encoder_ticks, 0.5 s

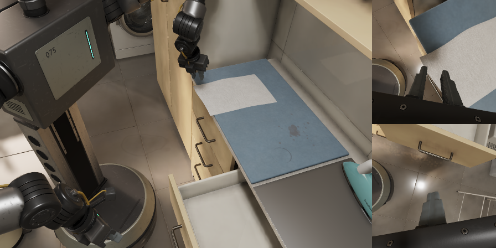R joints 101 63 -115 130 -52 -19 -104, 460 -311 942, 36 24 -90, 91 -30 29, 0. L joints 117 40 -141 141 -72 -15 96, 362 394 942, 8 31 -95, 99 5 10, 26. Torso joints 755. Camera 764 -510 1715, -31 61 -73, 89 45 0
3196,2764,734,3533,1454,1830,863,0,3375,2506,442,3653,1229,1875,3139,26,755

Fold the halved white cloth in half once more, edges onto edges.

3198,2764,735,3533,1452,1831,865,1,3361,2474,462,3650,1209,1879,2623,66,754
